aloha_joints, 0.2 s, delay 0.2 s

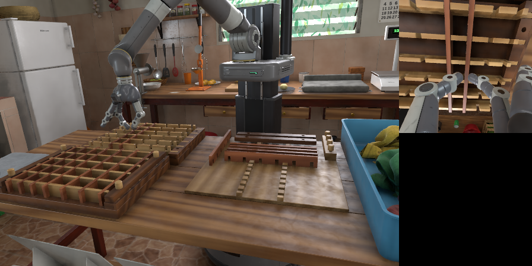R joints 7 51 -32 96 23 51 4, 559 -298 98, 1 0 -100, 28 -96 1, 10, tips 0 -17 175, 30 115 165, 0 15 178, -30 126 155. Torso joints 830. Base. Camera 1355 626 418, -78 -55 -30, -56 82 -6
[0.129, 0.882, -0.559, 1.679, 0.403, 0.886, 0.063, 0.06, 0.000, -0.017, 0.175, 0.030, 0.115, 0.165, 0.000, 0.015, 0.178, -0.030, 0.126, 0.155, 0.830, 0.000, 0.000, 0.000]

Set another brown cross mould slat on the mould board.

[-0.008, 0.728, -0.528, 1.887, 0.352, 0.782, 0.001, 0.09, 0.000, -0.019, 0.175, 0.030, 0.124, 0.158, 0.000, 0.018, 0.178, -0.030, 0.125, 0.157, 0.829, 0.000, 0.000, 0.000]
